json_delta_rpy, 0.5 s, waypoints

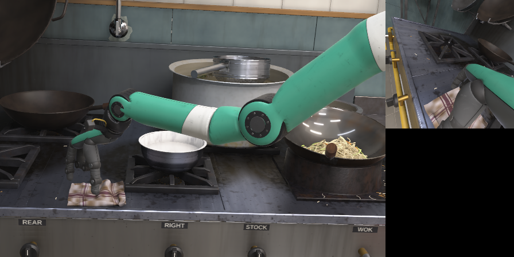R 858 175 858, 1 12 -99, 100 -9 0, 68, tips 21 -3 153, 22 116 155, 8 54 93. Camera -270 1067 1442, 62 -73 -29, -75 -66 6

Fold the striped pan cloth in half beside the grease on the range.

{"arm": {"position": {"x": 7.5, "y": 6.6, "z": -4.0}, "rotation": {"roll": 7.1, "pitch": 1.2, "yaw": -18.8}, "grip": 0.48, "thumb": {"thumb_x": 0.1, "thumb_y": 7.3, "thumb_z": 0.1}, "index": {"index_x": 0.0, "index_y": -8.0, "index_z": 0.0}, "middle": {"middle_x": 0.0, "middle_y": -0.5, "middle_z": -0.2}}}
